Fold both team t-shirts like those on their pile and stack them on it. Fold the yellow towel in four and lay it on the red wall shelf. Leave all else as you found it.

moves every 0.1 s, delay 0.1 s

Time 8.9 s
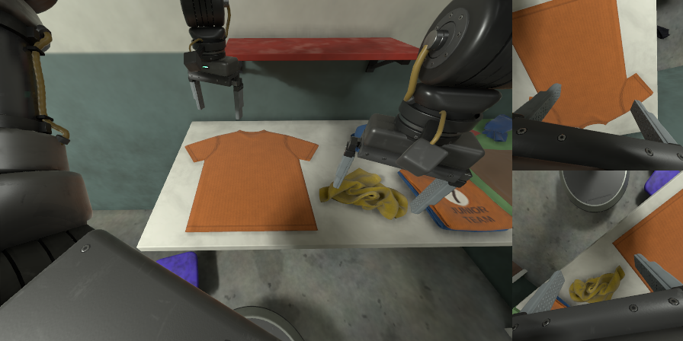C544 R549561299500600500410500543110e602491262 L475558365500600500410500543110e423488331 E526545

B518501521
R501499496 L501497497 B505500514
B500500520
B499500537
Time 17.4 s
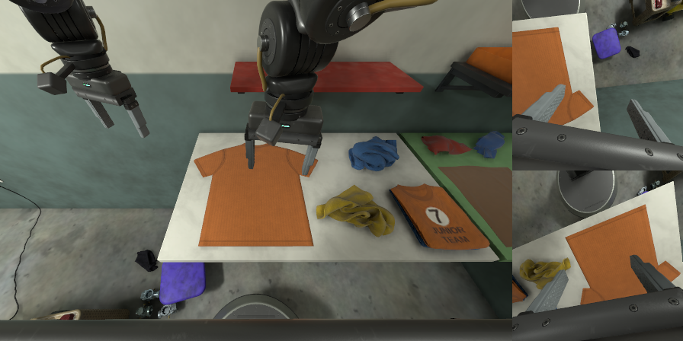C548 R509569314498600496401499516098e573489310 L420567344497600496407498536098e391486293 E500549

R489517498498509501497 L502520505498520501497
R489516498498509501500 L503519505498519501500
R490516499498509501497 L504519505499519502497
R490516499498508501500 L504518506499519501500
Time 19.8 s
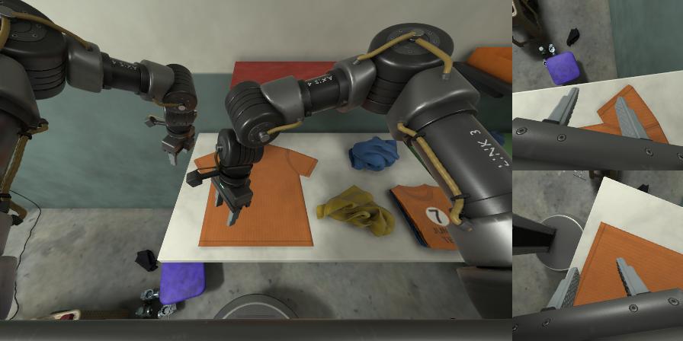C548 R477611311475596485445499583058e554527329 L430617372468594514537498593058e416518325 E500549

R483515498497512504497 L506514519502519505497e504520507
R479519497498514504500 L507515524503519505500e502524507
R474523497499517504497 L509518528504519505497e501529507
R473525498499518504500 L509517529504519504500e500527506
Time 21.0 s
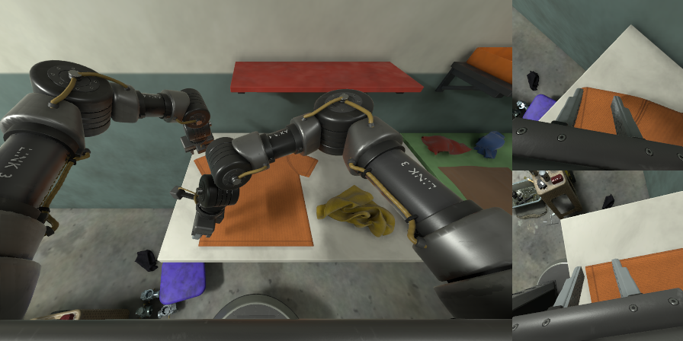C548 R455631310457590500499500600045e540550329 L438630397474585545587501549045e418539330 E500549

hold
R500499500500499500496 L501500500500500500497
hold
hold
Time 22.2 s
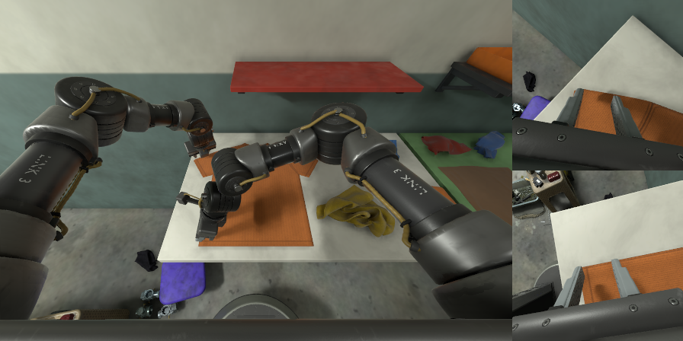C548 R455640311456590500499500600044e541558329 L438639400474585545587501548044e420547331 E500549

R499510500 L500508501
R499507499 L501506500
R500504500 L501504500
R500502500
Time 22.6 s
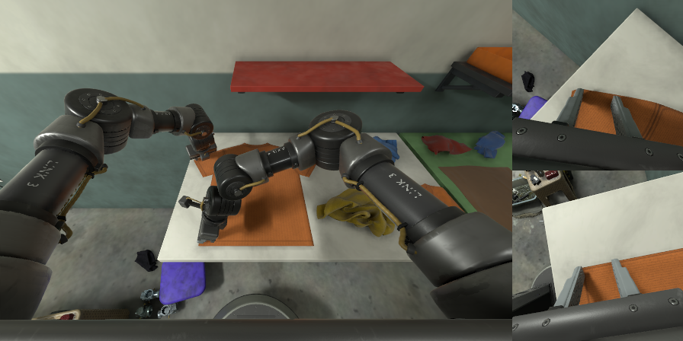C548 R455644312456590500499500600044e541561329 L438643400474585545587500549044e420551331 E500549

hold
hold
L500502500
R500503501500500500495 L500503500500500500495
L500503501
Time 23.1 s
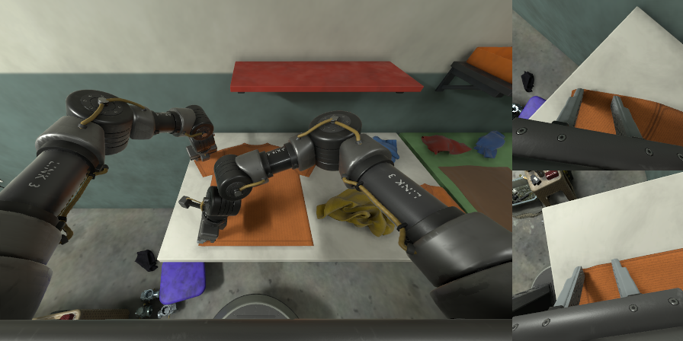C548 R454644312456590500499500600044e541561329 L438644400474585546587500549044e420552331 E500549

R500503503500501499490 L501503501500500500492
R500503504 L502503501
R500503505500500499493 L503503501499500500495
R500503505 L503503502
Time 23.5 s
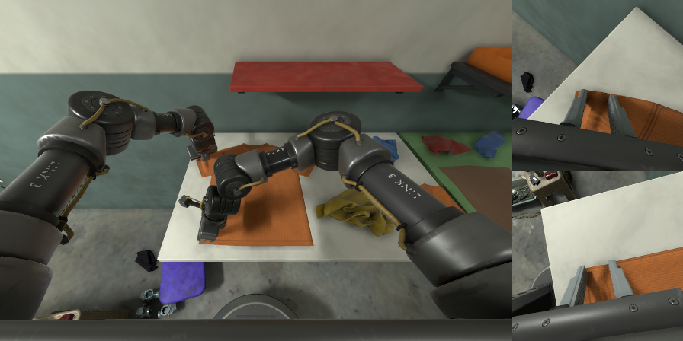C548 R454644313457590500500500600028e541561329 L439644401474585546587500549028e421552331 E500549

R501503506500500500495 L503503502500500500494
R501503506 L504503502
R501503506500500500494 L503502502500500500495
R500503505 L504502503
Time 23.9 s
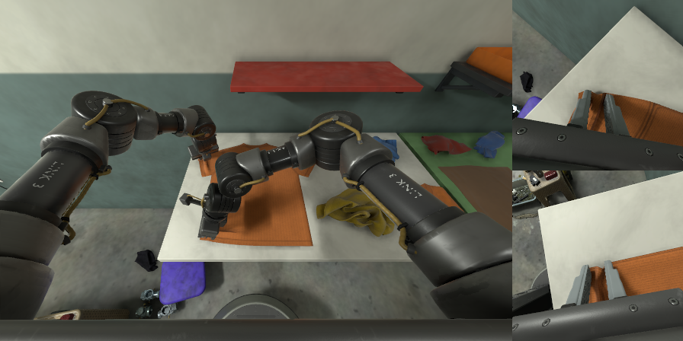C548 R455644314456590500499500600017e541561329 L440644401474585546587500549017e422552332 E500549

R500503505501500500494 L503502502499500499494
R500502505 L504503502
R500502505500500499497 L503503502499500500497
R500502505 L504503503
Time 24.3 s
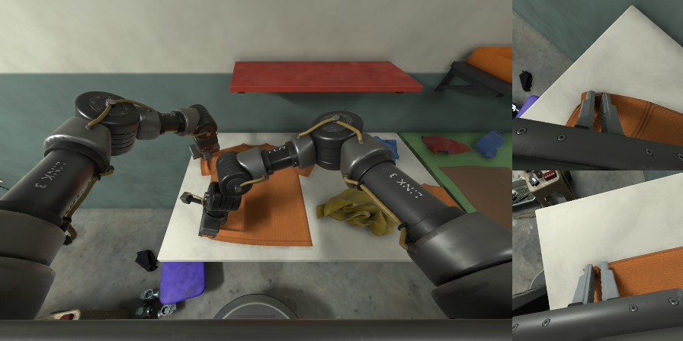C548 R454644315456590500499499600011e542561329 L441644402474585546587500549011e423553332 E500549

R500503505500500500495 L504503503500500500500
L503502502
R500502504 L502502501
hold
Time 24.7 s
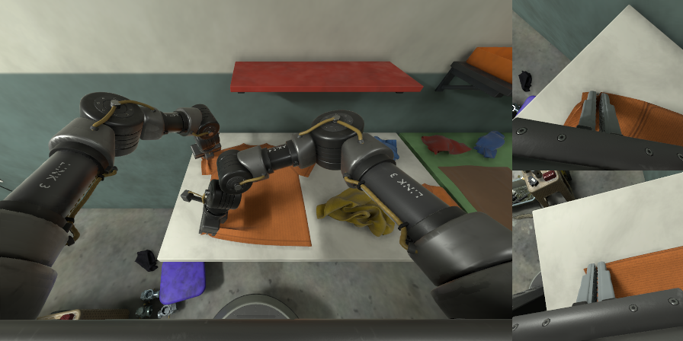C548 R454644317456590500499500600004e542561329 L442644403474585546587500549007e425553332 E500549

L501502501
hold
hold
hold
R500501501 L501500500
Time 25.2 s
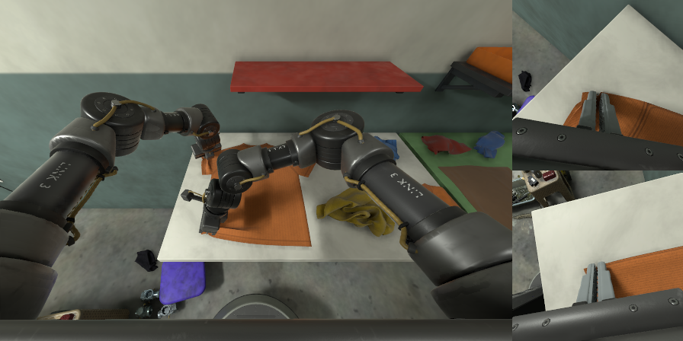C548 R454644317456590500499500600004e542561329 L442644403474585546587500549007e425553332 E500549

R501499501 L501498500
R501496501 L502494500
R502493501 L501491500500500500495
R502491499 L501488500
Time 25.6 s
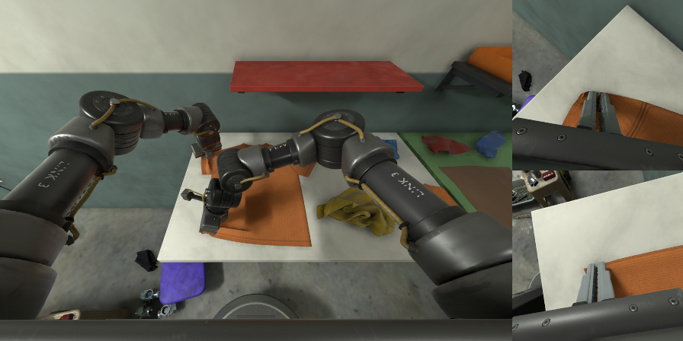C548 R455643317456590500499500600004e542560329 L443642402474585546587500549007e425552331 E500549

R502491499 L501488500
R501493500 L502491501
R500495501 L501495500
hold
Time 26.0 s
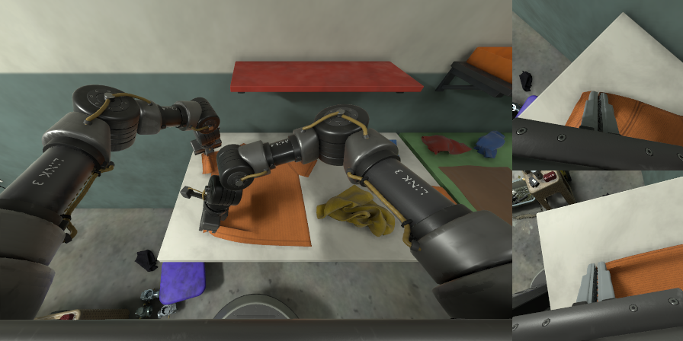C548 R455640317456590500499499600004e543558329 L443639403474585546587500549003e425550332 E500549

R500499500 L500499500
hold
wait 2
R501497500 L503494500500502500500
R503494500 L506487500501503501500
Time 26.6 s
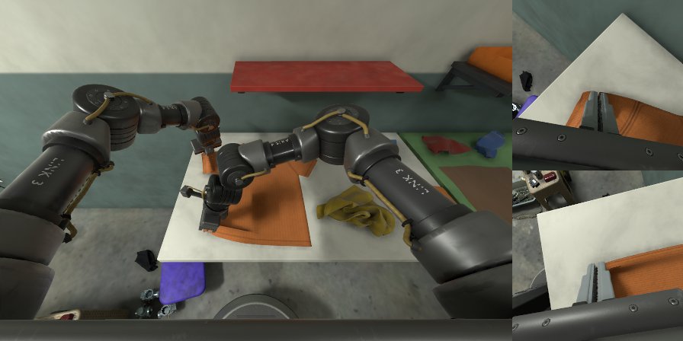C548 R455640317456590500499500600004e543558329 L443638403474585546587500549003e425549332 E500549

R505490500 L510479500502505501500
R507489499 L514477500502507501500
R508487500 L517477500502508501500
R508487500 L518478501502509501500
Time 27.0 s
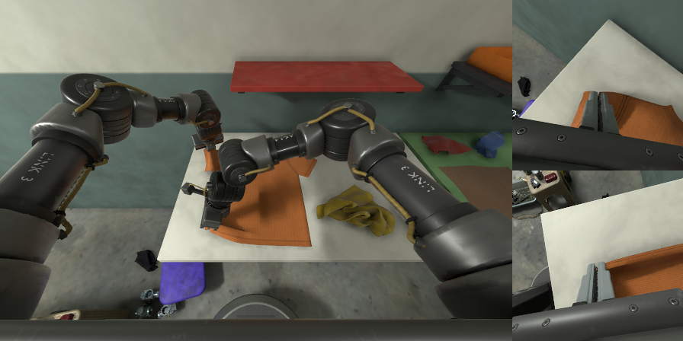C548 R457636317456590500499499600004e545555330 L448630403477584550591500542003e424545331 E500549

R510487501 L521481500504511502500
R511487501 L523483500506512502500
R513489500500500501500e514489502 L525487499507513502500e501488499
R514491499 L526487499508513502500e502488499
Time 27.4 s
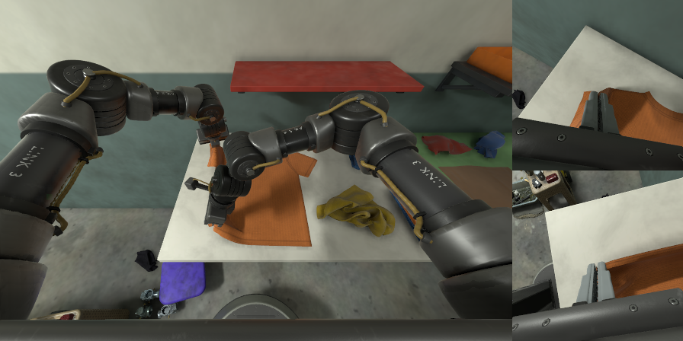C548 R461631317456590500499499600004e549551331 L456623403483580557596500528003e425539331 E500549

R516494500500500502500 L528489499507513501500
R516495500 L530491500506512501500
R517496500499500502500 L530492501505511500500
R517496499 L530494500504510500500
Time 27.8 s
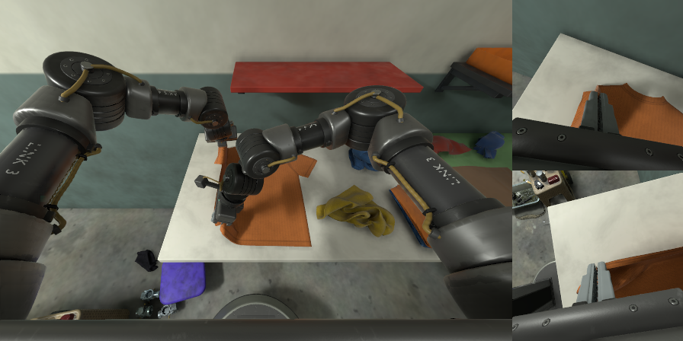C548 R467629317454589500499499600004e556550332 L467620403492574566599500512003e426536331 E500549

R517498499500500502500 L529496500503510500500
R517499499500500502500 L530498500501511500500
R518502500500500503500 L530501500499513500500
R518503500500500503500 L530504501497513500500
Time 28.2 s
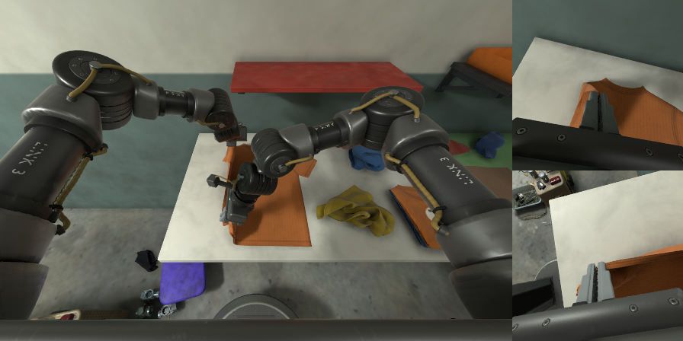C548 R474628317452588500499500600004e564550332 L478618403501572569600500498003e429536331 E500549

R518505499500500504500 L529507501496514500500
R516505499 L529509501496514500500e513504501
R516507500500500503500 L527512499496513501500
R514507500500500503500 L526514498495512501500
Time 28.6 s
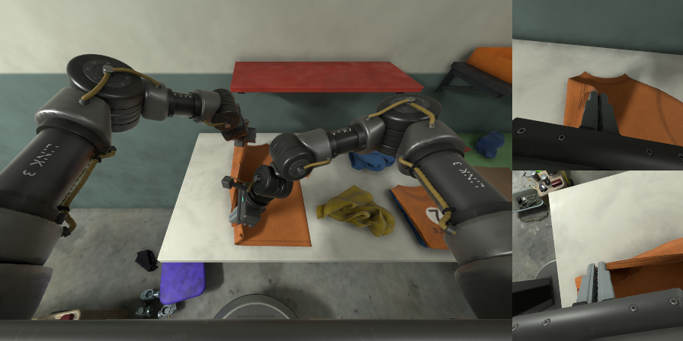C548 R481630317448585500499500600004e574553331 L490621403513576564598500480003e433537331 E500549

R513509500500500504500 L525517499494512501500
R512510499500500503500 L523519501494512502500
R510513499500500502500 L519522502495511502500
R508514499 L515524501495509502500e513525500
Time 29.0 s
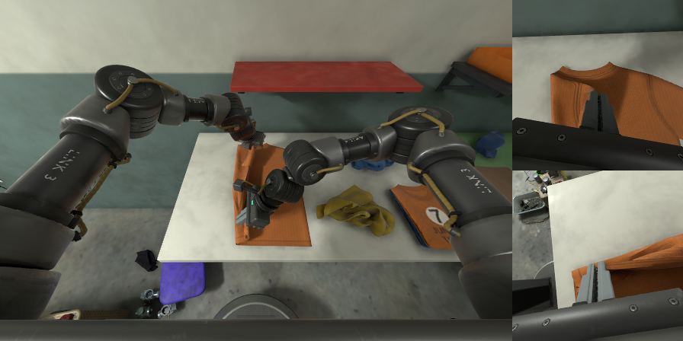C548 R486633317444583500499500600004e582558330 L499628403521581555594500465003e440541331 E500549

R506516499 L512526500496508502500
R505516500 L510526499496507502500
R503514500 L507521499497505501500
R502509500 L504515498498503501500
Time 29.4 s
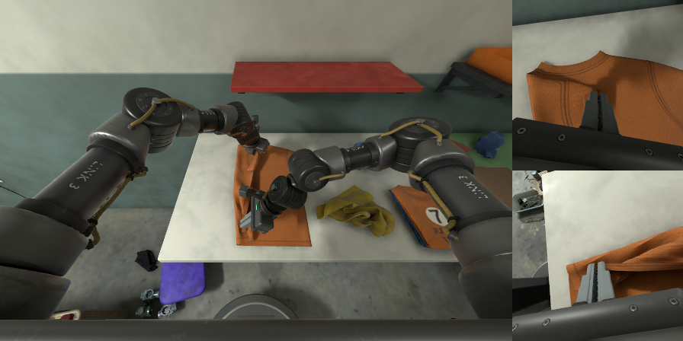C548 R488639317444583500499499600004e586564328 L504637403524584549590500456003e446551331 E500549

R500505500 L501507499499502500500
hold
hold
hold
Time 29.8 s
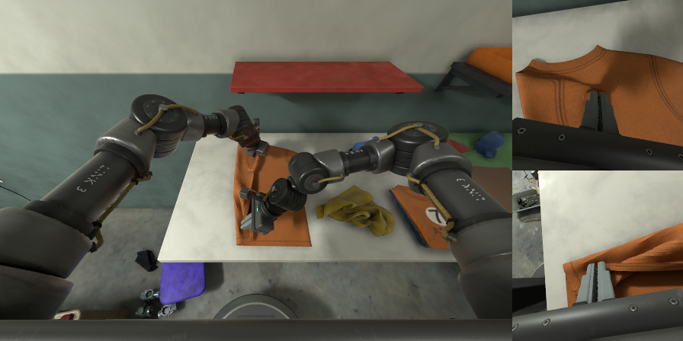C548 R488642317444583500499499600004e586566328 L504641403525585546588500453003e448554331 E500549

hold
R498496499 L497495500501498500500
R495493499500500499500 L493489500503496500500
R492489499500500498500 L488482500504494499500
R490487499500500496500 L484478499505492498500
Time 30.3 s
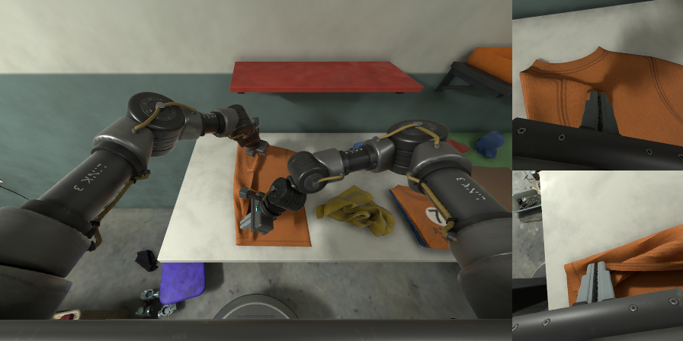C548 R487640317444583500499500600004e585565328 L503639403524584548589501455003e446552331 E500549

R489484500500500496500 L481476500506491497500
R488484500500500496500 L480476500507490497500
R487485500500500495500e475476506 L478476500507489497500
R485486500500500495500e470477504 L476477500507488498500
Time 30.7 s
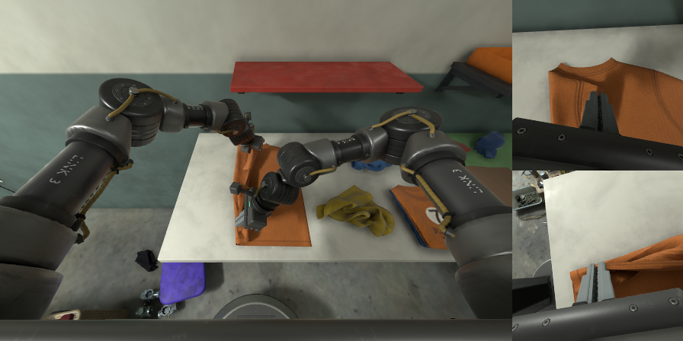C548 R484635317448586500499500600004e578558331 L497630403520579557594500466003e437546332 E500549

R483489500500500496500e472481503 L474481500506488498500
R481491500500500497500e474487502 L472485500504487499500
R480493500500500497500 L471488500503487500500
R479494499500500497500 L471490500503487500500
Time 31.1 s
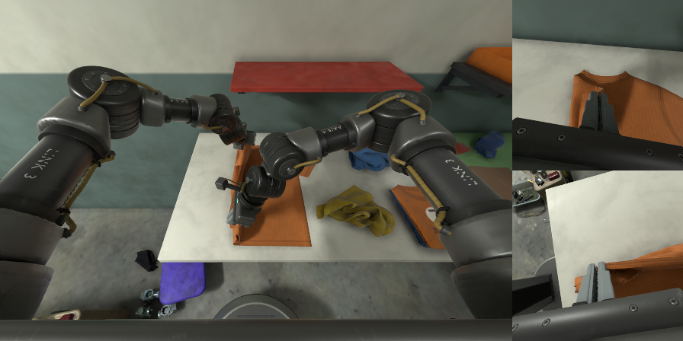C548 R478631317453588500499500600004e567551332 L488623403514574565598500479003e429541332 E500549

R477495498 L471493499503486500500
R475496498500500497500 L470495499502486500500
R472501497500500497500 L471497500500487500500
R472505498 L473499500499489500500e497496500
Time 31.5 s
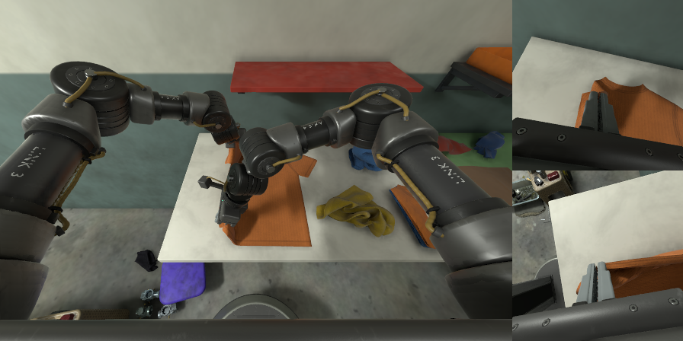C548 R470629316456590500499500600004e556548332 L477620403502572570600500497003e425540331 E500549

R477508498501500498500 L479500501498491500500e500497500
R485507499 L487500501498494500500
R493504499
L499499500
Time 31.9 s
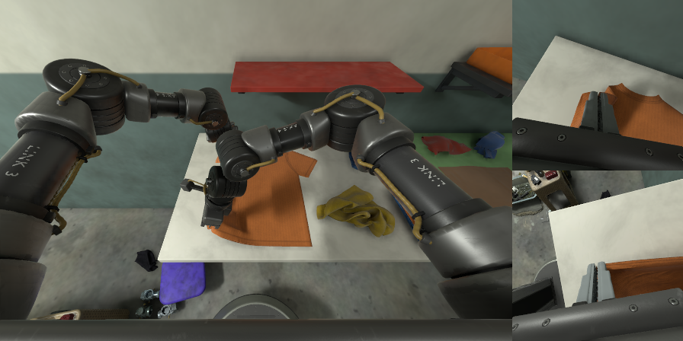C548 R460631316459591500499499600004e545549330 L467619403492573568599500512003e424539331 E500549

L500500500500499501500
hold
hold
R500500500
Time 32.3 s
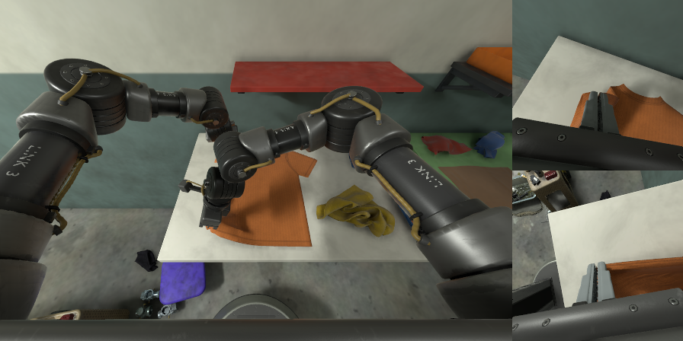C548 R459631316459591500499499600004e544549330 L466619403491573567599500513003e425539331 E500549

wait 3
R499502500499500504500
R498504500499500508500 L499499500
R498506500499500513500 L499500500500501500500
R498505500500500517500
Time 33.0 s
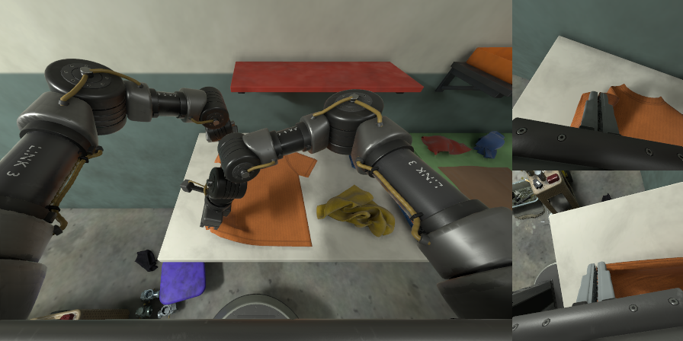C548 R458632316455589500499500600004e547552331 L466619403491573567599501513003e425539331 E500549

R499505500500500519500
R500504499500500519500 L500500500500501500500
R501503499500500519500
R501501500500500519500 L500500499501501499500
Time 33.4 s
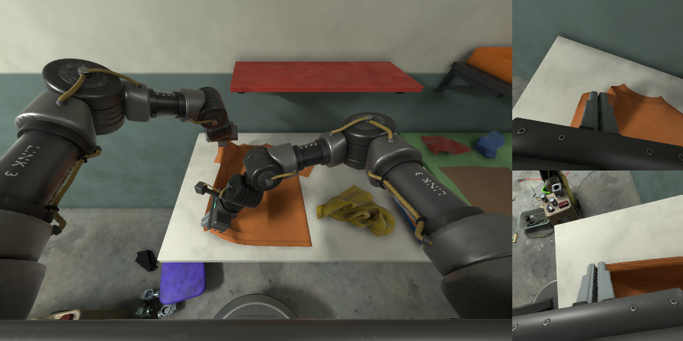C548 R458634316436577499499500600004e561565331 L466619403492573567599501512003e424539331 E500549

R505500500499500519500 L502500499501502499500
R509500500499500519500 L505500499501503500500
R514500499500501520500 L508500500501503501500
R517498499500500519500 L512500500501503500500
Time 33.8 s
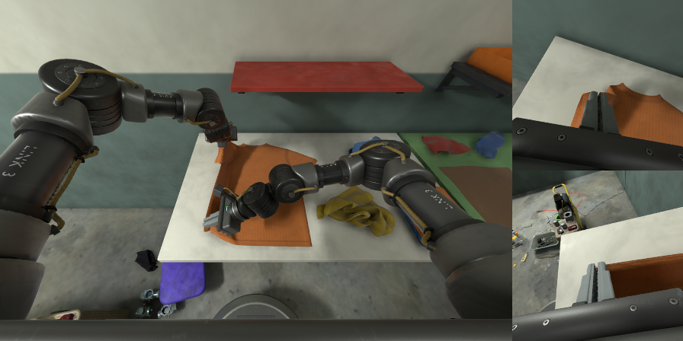C548 R460634316419559499499500600004e577580326 L467620403494573568600500509003e423539331 E500549

R520497499500500515500e537523480 L515501500501505500500
R520496500500500511500e530511485 L517501501501507500500
R520497500500500507500e526505489 L520502501500509500500
R521498501500500504500 L523503501499510500500
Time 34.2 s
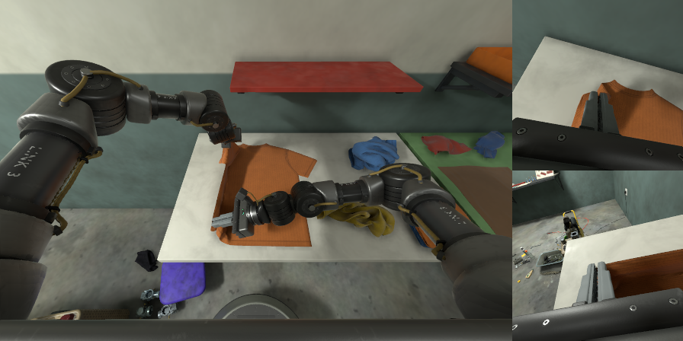C548 R466633316409541500499500600004e591590319 L472620403498572569600500503003e424539331 E500549

R521499502500500502500 L526504500498511500500
R521500502 L526505500498511500500
R519502500 L525509500497510500500
R517502500499500499500 L523511500497510500500
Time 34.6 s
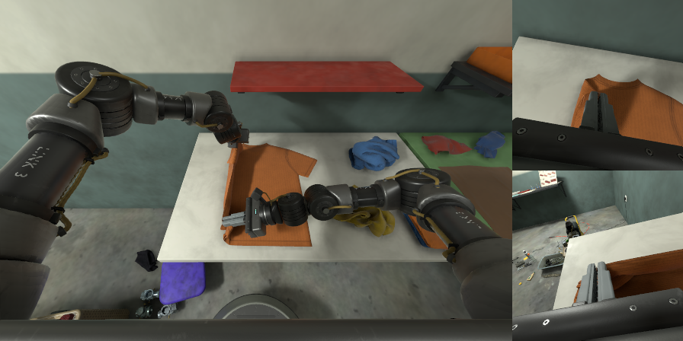C548 R474632316407537500500499600004e600590315 L480621403506573568600501490003e428540331 E500549

R515504500 L523513500496510500500
R514504501500500498500 L521513500496510501500
R513505500500500498500 L519515500496510501500
R513504500500500497500 L517517500495510502500
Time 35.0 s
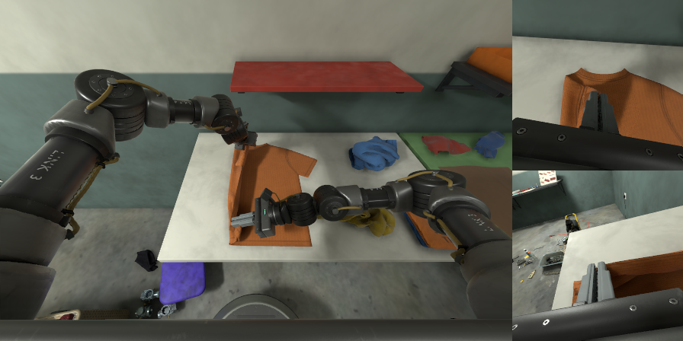C548 R481634316408538500500500600004e606589313 L491626403515577562597500476003e432543332 E500549

R512505500500500497500 L515519499495510502500
R510506500500500496500 L515519499494510502500
R508507500500500497500 L512520499494510502500
R506506500500500497500 L511519500495509502500
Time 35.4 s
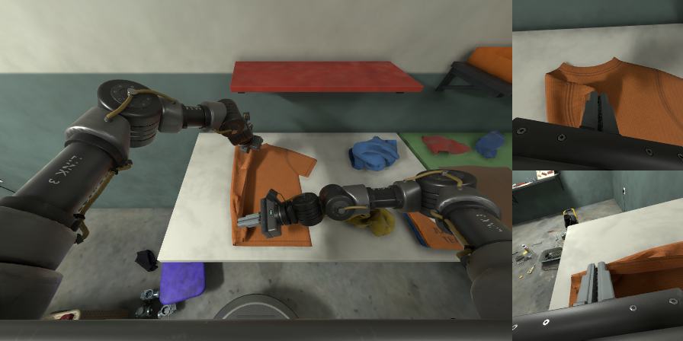C548 R485635316409541500500500600004e609587312 L496632403520581555593501464003e438548332 E500549

R505505500500500497500 L509517501496507501500
R504504499 L508513500497505501500
hold
L501503499
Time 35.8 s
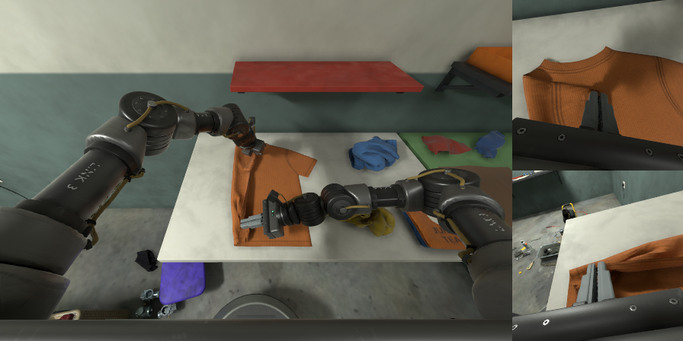C548 R488638316411545500500500600004e610586312 L500639403524585547589500454003e444553331 E500549

L499500500
hold
hold
hold
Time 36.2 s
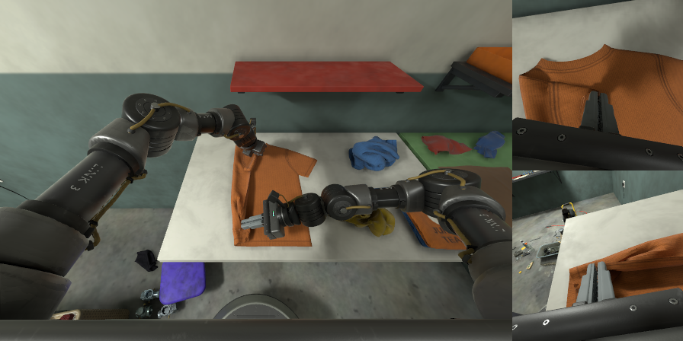C548 R488638316411545500500500600004e610586312 L501640403524585546588500453003e444554331 E500549

R500500499500500500514 L500500500500500500514
R499501499500500500510 L500500500500500500509
R499501497
R498501497500500500505 L500500500500500500510
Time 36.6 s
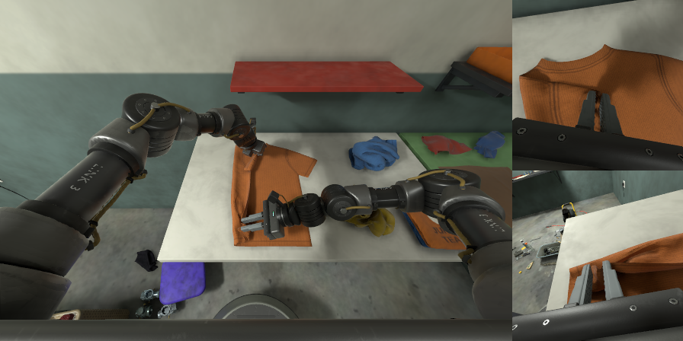C548 R488638316411545500500500600017e610587312 L501640403524585546588500453014e444554331 E500549

R498501496
R498501496500500500518 L500500500500500500514
R499501495
R499500495500500500504 L500500500500500500518
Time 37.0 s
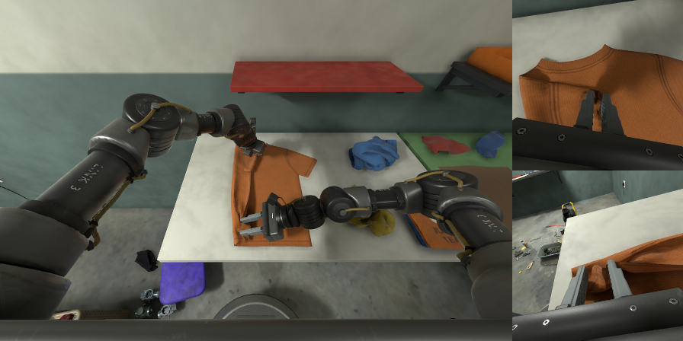C548 R487639315411545500500500600032e609587312 L501641403524585546588500453012e444554331 E500549

hold
R500499498500500500474 L500499500500500500490
R502495501500501498500 L500496500500500500479
R505491503500502496489 L500492499500499500491
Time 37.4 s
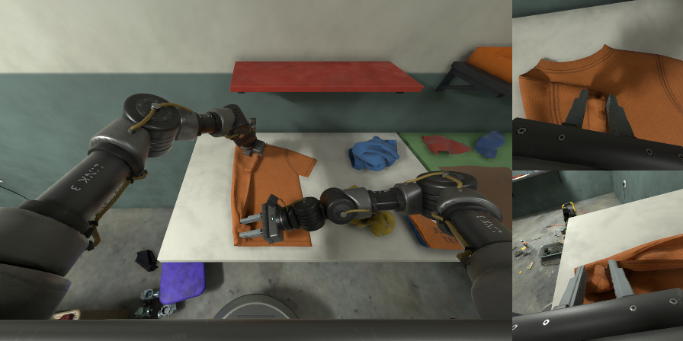C548 R487639313411545500500500600028e609588311 L501640403524585546588500453023e445554331 E500549

R506484502500502494500 L498486496500498500500
R506481497500503493525e499474511 L497482494500497500524
R506478496500503492500e497470513 L495479492
R507478498500504492503 L494480491500498500504
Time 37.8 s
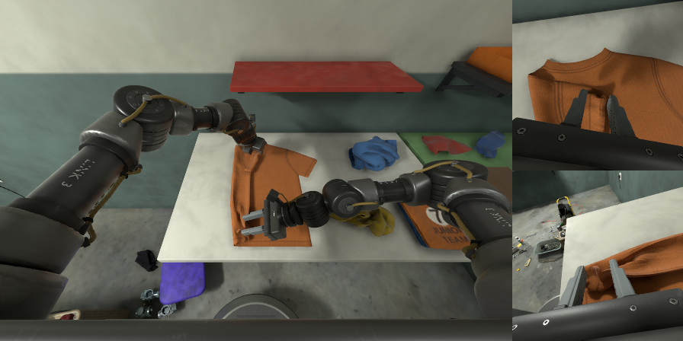C548 R489633313415552503503500600037e610582314 L500635402523585547590500456033e443550331 E500549

R508479502499507492500 L491482490499497501500e491480500
R510481506498511492500 L491483489497495501500
R514480510497514492500 L489482486496494501500
R518478514496516492500 L487482482495494501500
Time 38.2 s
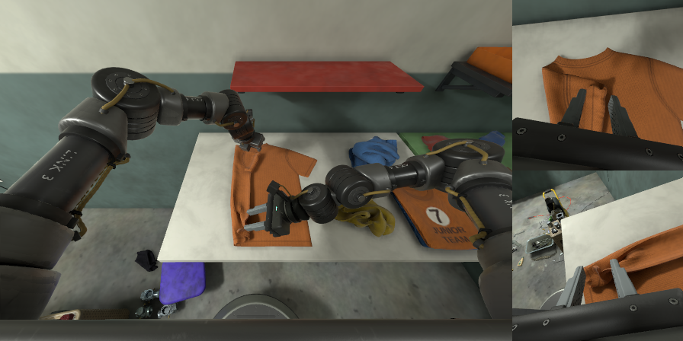C548 R493625314422561511515501599040e609570318 L497628398520586546592500460036e439542331 E500549

R522476519496517492500 L484482478495494502500
R526476524497517491500 L480481474495494502505
R530476529497518491500 L476481471495494502500
R533477530496518491500 L475482469495494502503
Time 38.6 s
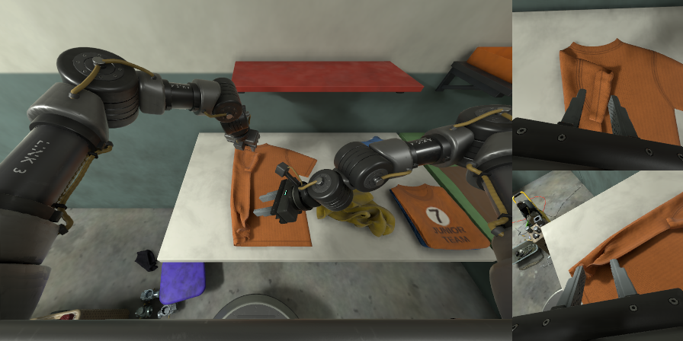C548 R502615322433570524536503593040e609553321 L490620389515589543595500468040e433535331 E500549

R535478532496518491500e504447493 L475483468494494502500
R536480532496517491500e504452491 L476485468494494502500
R536483533496518491500e501458491 L477488468494493501500
R535488532496518492500e499467492 L479492468495493501500
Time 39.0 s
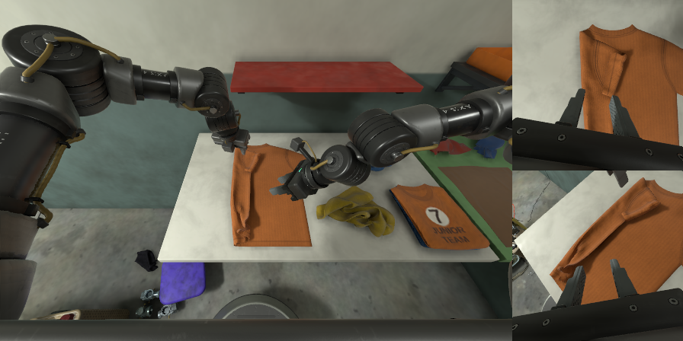C548 R516607335448578535558502582040e610534319 L481615377509592537597500476039e424527329 E500549

R531493532497518494500 L482496469494494501500
R530498533498519496500 L484498470493495502500
R530502534498519497500 L483501470492494502500
R531503535499520498500 L482502469492494501500e487494495
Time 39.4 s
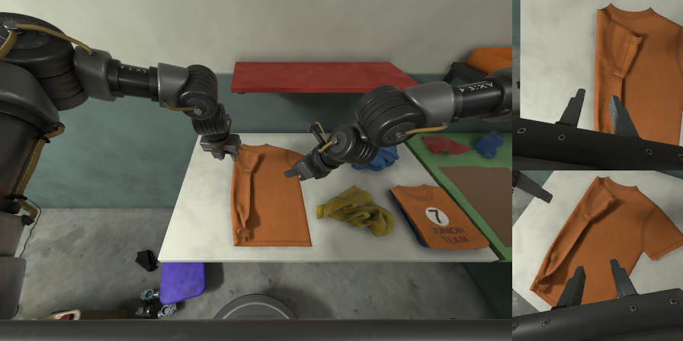C548 R528605347463583543576500565040e611525316 L474613365505595531599500484039e417523327 E500549

R531502534499519499500 L482502467492494500500
R531502534499520499500 L482502466493495501500
R531504535499520499500 L484502464493495501500
R532508537499520499500e497502503 L486502463493495501500
